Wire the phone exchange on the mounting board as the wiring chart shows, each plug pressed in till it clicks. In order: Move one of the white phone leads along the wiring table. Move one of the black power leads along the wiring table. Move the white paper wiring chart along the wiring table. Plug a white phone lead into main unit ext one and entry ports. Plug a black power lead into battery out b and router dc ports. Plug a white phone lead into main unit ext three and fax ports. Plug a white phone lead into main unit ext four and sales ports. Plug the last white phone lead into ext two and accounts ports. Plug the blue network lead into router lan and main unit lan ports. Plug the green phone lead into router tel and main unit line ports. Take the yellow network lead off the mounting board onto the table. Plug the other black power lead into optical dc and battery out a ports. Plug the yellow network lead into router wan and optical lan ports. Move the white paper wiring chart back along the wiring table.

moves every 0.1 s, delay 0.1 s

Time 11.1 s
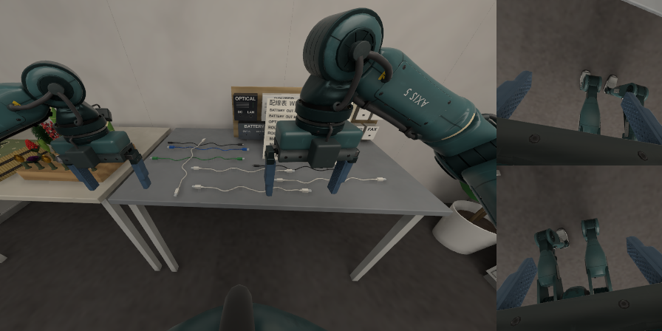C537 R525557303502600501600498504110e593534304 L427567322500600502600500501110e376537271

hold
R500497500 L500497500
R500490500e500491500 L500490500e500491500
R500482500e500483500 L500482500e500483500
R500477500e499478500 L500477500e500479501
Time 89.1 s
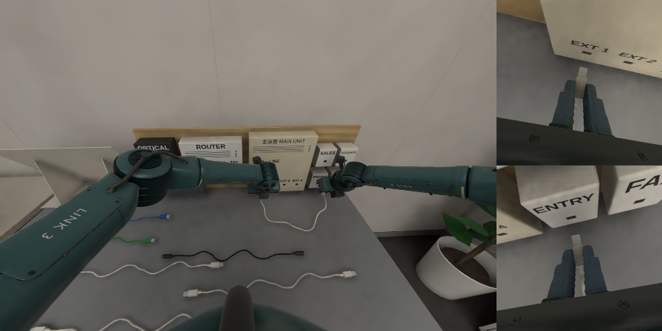C537 R578626371500585553600498503011e615541287 L515623371499585553600501501012e453548308

R500500505
hold
R500500500
hold
R500500501 L500500501
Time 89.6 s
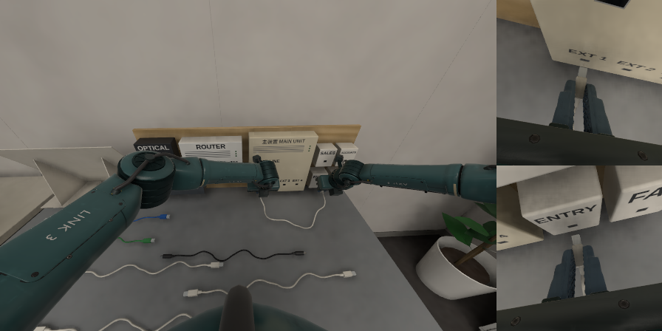C537 R578626373500584554600498503011e613542289 L515623373499585553600501501012e455549307

R499498503 L500500503
R499496506 L500500504501500500500
R500497507 L500500505
R500499506 L500500506501500500500
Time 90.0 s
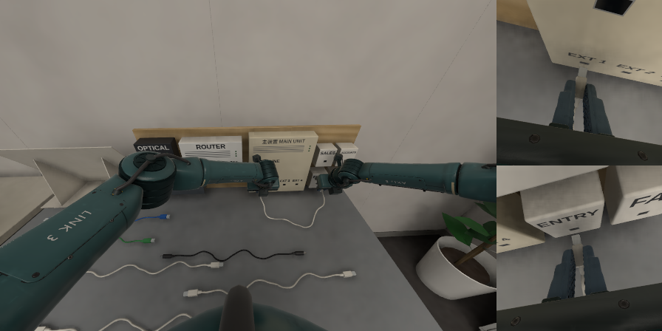C537 R578625375500585553600498503011e612541289 L515623374499584554600501501012e455550307

R499501505 L500501505
R499502504 L500502504
R500501504 L500501504
R500500505 L500501505
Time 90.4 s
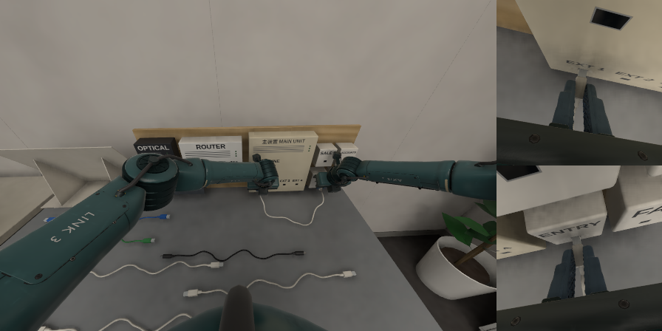C537 R578625377500584553600498503011e611542291 L515623376499584555600501501012e456550307

R500500508 L500501508
R500499511 L500500510
R500499512 L499500512
R500499513 L499500513
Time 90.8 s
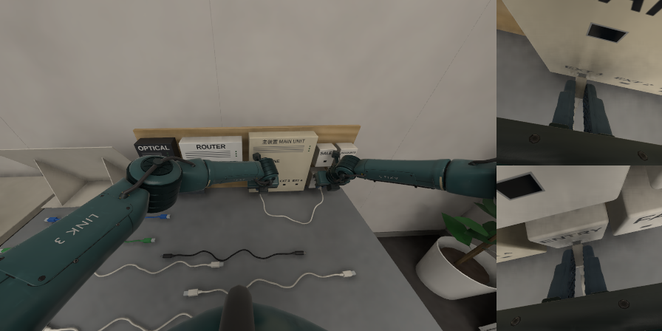C537 R578625379500585553600498502011e610542293 L515623378498584554600502501012e458551307

hold
hold
R500499506 L499500506
R500499503 L499500503
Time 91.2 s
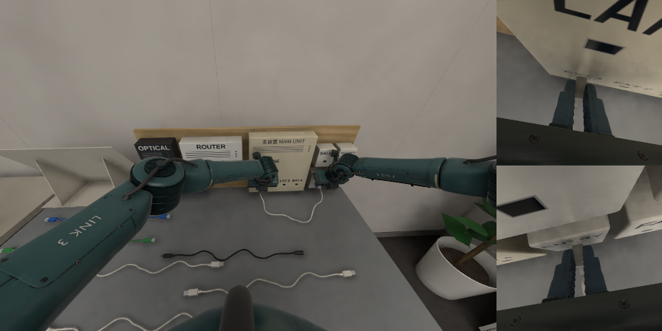C536 R578625380500586552600498503011e609543294 L515623379498585553600502501012e459552307

hold
R500499503 L499499503
hold
hold
R500499503501499500519 L499499503501500500519
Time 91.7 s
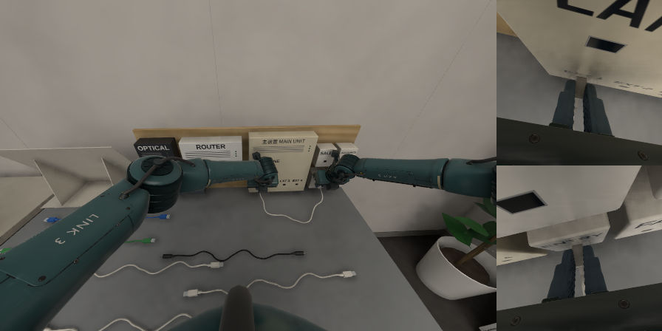C537 R578625379500585553600498503011e609542293 L515623378499584554600501501012e458551307

hold
hold
hold
hold
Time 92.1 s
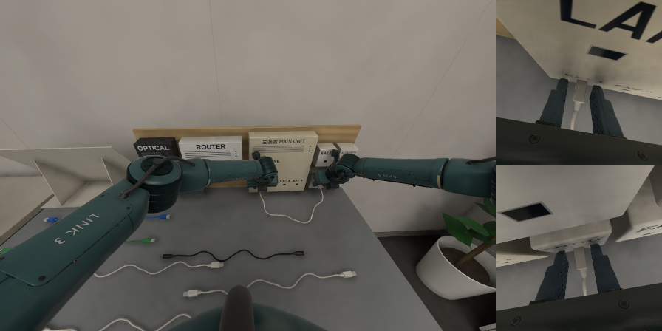C537 R578625380500585553600498504030e609542293 L515623379499584554600501501031e458551306

R500501500
R500495496500501500500 L500495496
R501484489 L499485490
R499478482500504500500 L492479483500496500500
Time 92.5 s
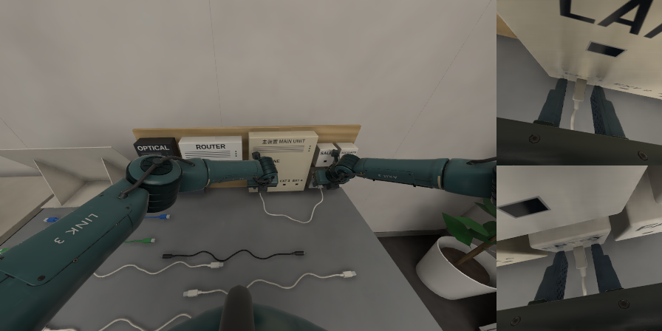C537 R578624379500585553600498503030e610542292 L515622378499584554600501501031e457550307

R495481475500510500500e511486488 L483480476500490500500
R493488473500515500500e507489492 L473487474500486500500
R491496474500517500500 L466496475499483500500
R490502476499518500500 L464502476499482500500
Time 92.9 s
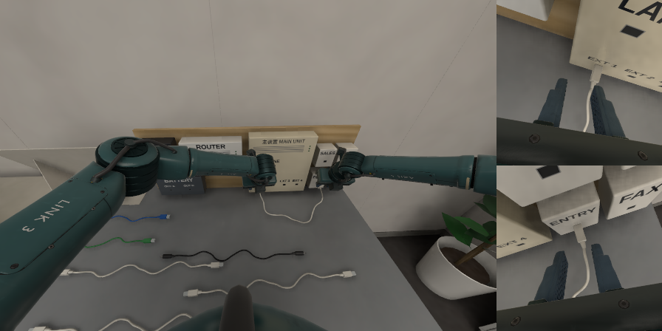C537 R576616369507584553599498489030e614537287 L508614369492584554599501513031e447542309

R489504476499519500500 L463504476500482500500
R489504476500519500500 L464505476500481500500
R487504476500519500500 L466504476499481500500
R487504476500519500500 L468504476499481501500
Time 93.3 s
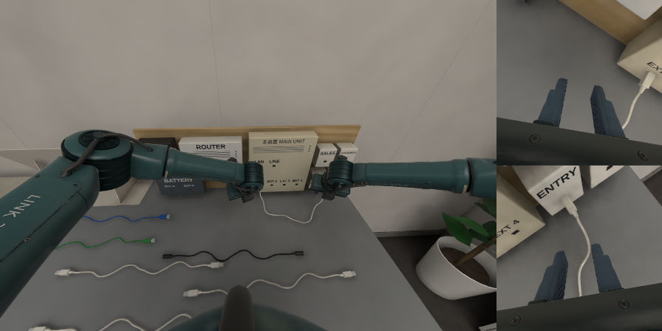C537 R571618359522585549593498462030e613538289 L492615359478584550592500539031e437539309

R487503474500519500500 L468504475499481501500
R485503475500518500500 L470504475500482500500
R482503476499518500500 L470503476500482500500
R481504476499519500500 L472502477500482500500
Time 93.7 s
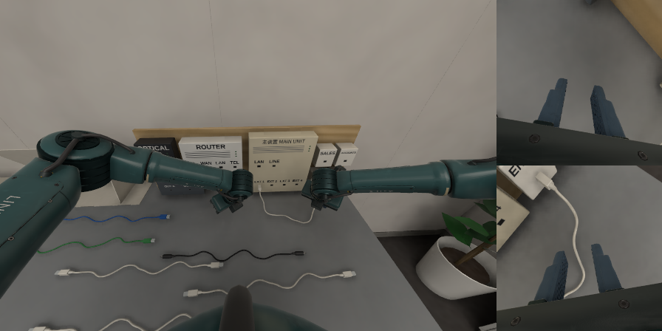C537 R564619348535584541578498438030e608540294 L477617349466584542578500563031e429539308

R480503475500519500500e479504516 L474503476499481501500
R479504475500518500500e478505515 L476503476499482501500
R478504475500518500500e475508515 L477503477500482500500
R476504474499519500500 L477503475500481500500
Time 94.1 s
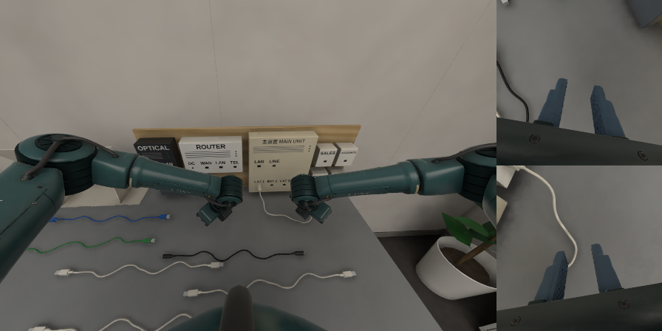C537 R555620338544585530558498419030e599542301 L465618339455584531558501582031e422540306

R475503474499519500500 L478504474499482500500
R475503474500519500500 L480504474499482500500
R475503474500519500500 L481503475500482500500
R475503475500518500500e473501510 L483502477500482500500
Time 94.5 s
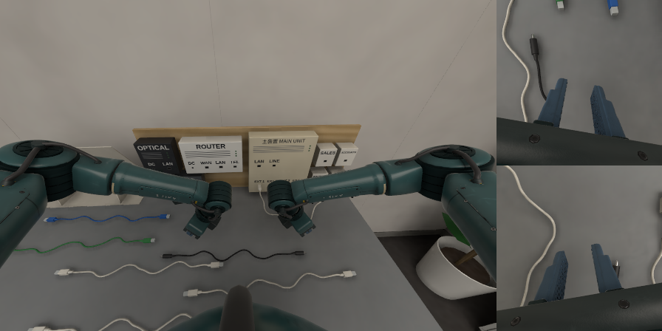C537 R544621327551585515533498405030e588546306 L455619327449584517533501594031e415542304

R475504476500517500500e471492510 L484502478500483501500
R478503479500515500500e474492508 L486503481500486501500
R483502483500512500500e481498505 L490503485499489500500
R489501489500508501500e490503502 L494501490499492500500
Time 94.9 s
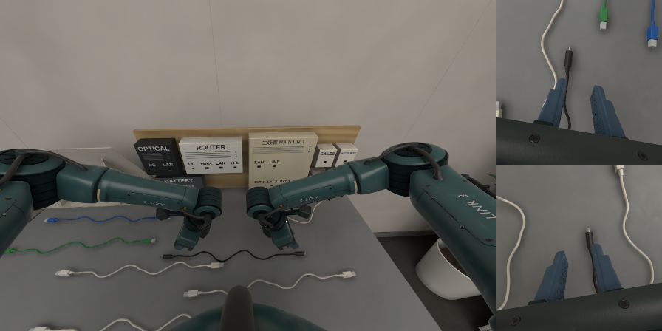C537 R534623317553584502507498400030e576546310 L448621318446584504508500600031e410544301

R495500496 L497499496500497500500
hold
L500501500
hold
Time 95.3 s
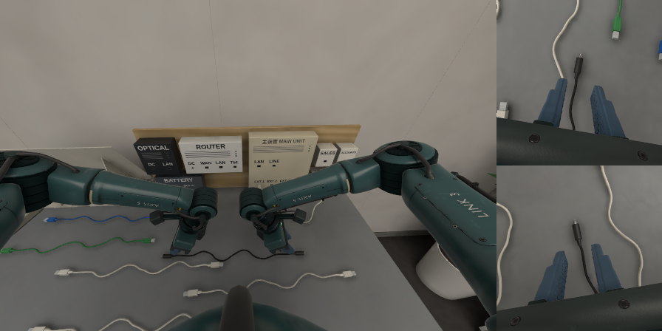C537 R531623314553585498500498400030e573546311 L446620315446584500502501600031e407544300

hold
R505507501 L495507500
R509514501500501500500 L489514499500499500500
R513520501 L485520499
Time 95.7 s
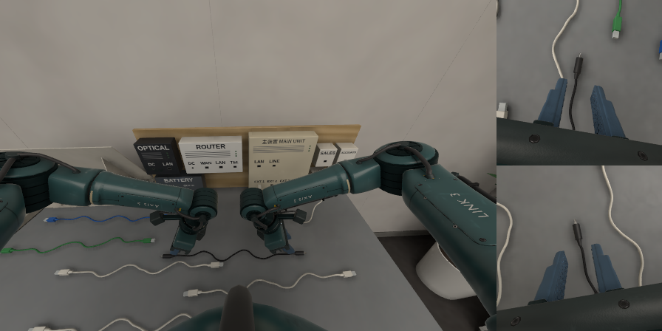C537 R531624314553585498500498400030e574547311 L445622315446584500502501600031e407545300

R515523501 L483523499
R514522501 L486521499
R512519500 L489518499
R509514500 L492514500
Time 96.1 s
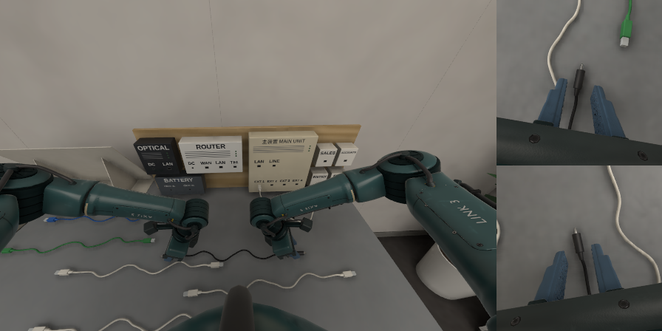C537 R537634314553585498499498400030e577551310 L438631315446584500501501600031e404549298

R507510499 L494511500
R504505500 L497505500
hold
R501501500 L500500500
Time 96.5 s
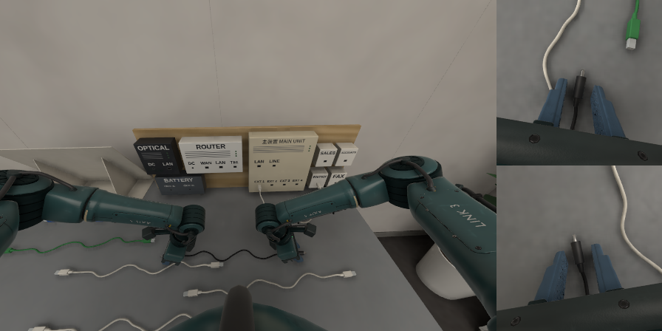C537 R540638314553585498500498400030e579553309 L436636315446584500501501600031e403551297

hold
R501501500500500499470 L500500500500500500469
hold
hold
hold
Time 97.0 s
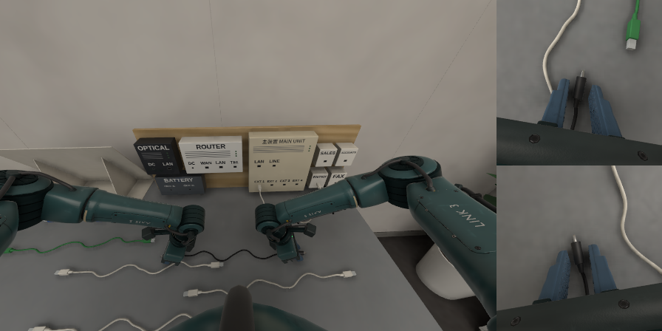C537 R540638314553585498500498400020e579553309 L436636315446584500501501600021e403551297

hold
hold
R500499500 L500498500
R500489500 L500488500
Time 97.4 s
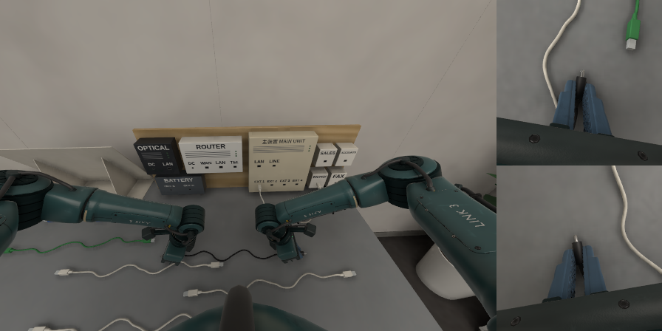C537 R540638314553585498500498400011e579553309 L436636315446584500501501600011e403551297

R500475500500498501500 L500476500500502500500
R500465501500492500500 L500467500500507500500
R500462502500487500500 L500464500500512500500
R499466503500484500500 L501468502500516500500
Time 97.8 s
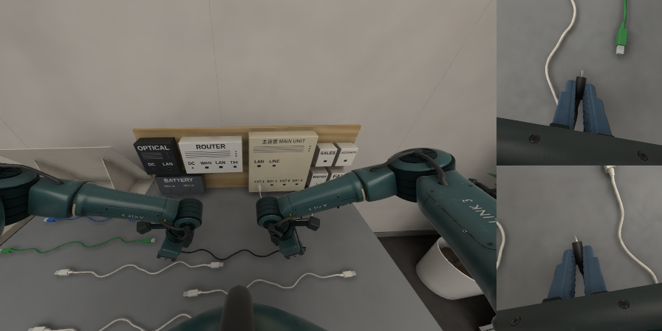C537 R540629314553585501505498400011e581548309 L436626315446584502506501600011e400546296

R498473505499482500500 L502475504500517501500
R495479510499482499500 L505483509499518501500e500483500
R491482515500482499500 L509489514499518500500
R487484519500481500500 L513495519500518500500
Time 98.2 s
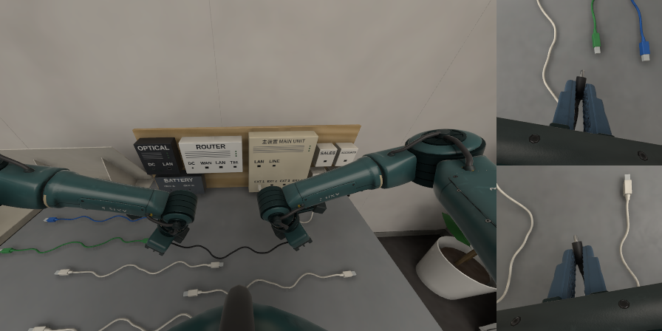C537 R539616317551585514531497405011e583539308 L437615317448584516531501595011e398538295

R485486521500481501500 L515499522500518500500
R485487522500482501500 L515499523500518500500
R485488522501482500500 L516499522501518500500
R483488522501481500500 L517500522501518500500
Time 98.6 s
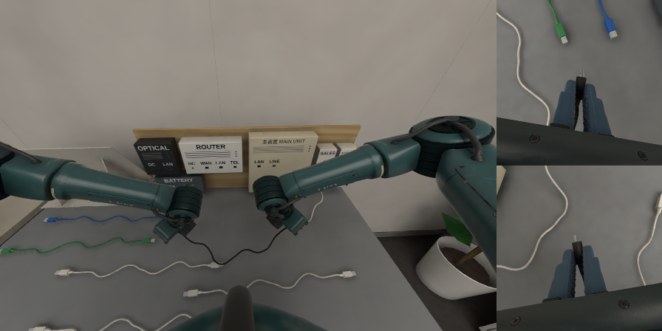C537 R534610325545585528556497417011e581533309 L444614326454584529556502583011e401535297

R483487521500481500500 L517500522500518500500
R484487521500482500500 L516500522500518500500
R484487521500482501500 L516500522500518499500
R485487520500481501500 L517500522500518499500
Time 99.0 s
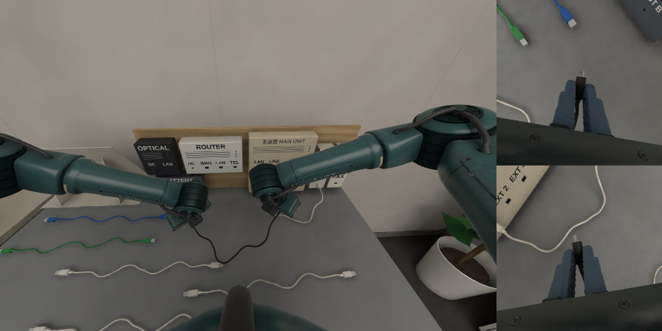C537 R527604334535585539577497436011e579529309 L452614335463584541576502565011e405534299

R486487519500481500500 L517500522500518500500
R485487520500481500500 L517499521500518500500
R484487520500482500500 L517498521500518500500
R483487520500482500500 L517499521501518500500
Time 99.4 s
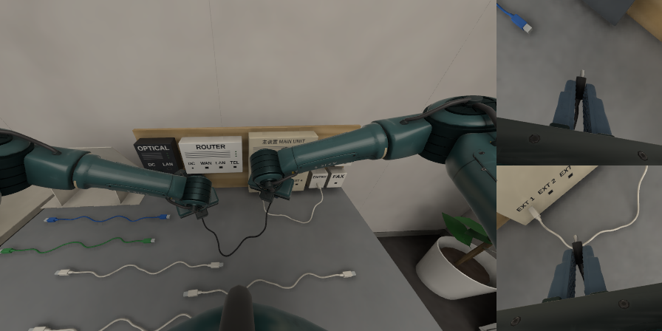C537 R520599343522585547592498461011e580526308 L460614345476584549591502542011e407534300

R483487520500482501500 L517500520501518499500
R484488519500482501500 L517501519500517499500
R486489517501483500500 L516501518500516500500
R488491514501486500500 L514501514500513500500
